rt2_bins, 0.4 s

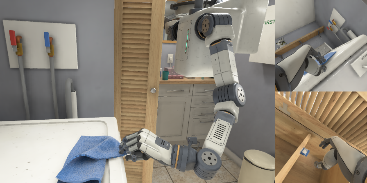R 398 -346 1170, 99 -3 -12, 3 100 -1, 59, tips 15 10 124, 24 84 126, 6 83 125, -10 40 66, -22 39 59. L 412 358 954, 74 -38 -56, -50 26 -83, 12, tips 15 -25 124, 25 -51 126, 7 -53 127, -10 -40 66, -21 -39 60. Camera 471 789 1256, -19 -95 -26, -98 19 4

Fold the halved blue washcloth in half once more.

0 128 128 128 128 128 128 98 128 128 128 128 128 128 128 128 128 128 128 128 128 128 128 128 128 128 128 128 128 255 128 120 128 128 129 128 128 126 129 128 128 129 129 128 128
